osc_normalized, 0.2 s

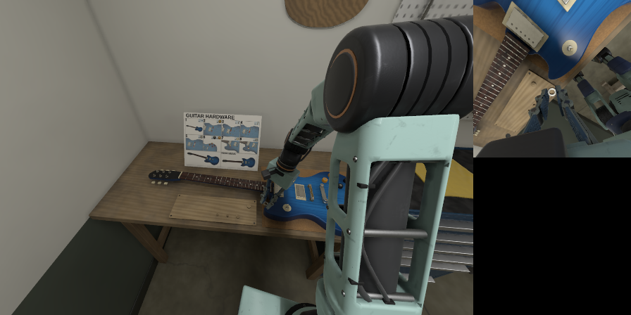R 396 137 115, -17 19 -97, -49 -87 -9, 19. Base. Head 15 42. Camera 1 157 688, 72 19 -67, 26 -97 0

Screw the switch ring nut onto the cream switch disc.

[0.036, -0.092, 0.009, -0.044, -0.062, 0.159, 0.79, 0.000, 0.000, 0.000, 0.000, 0.000]
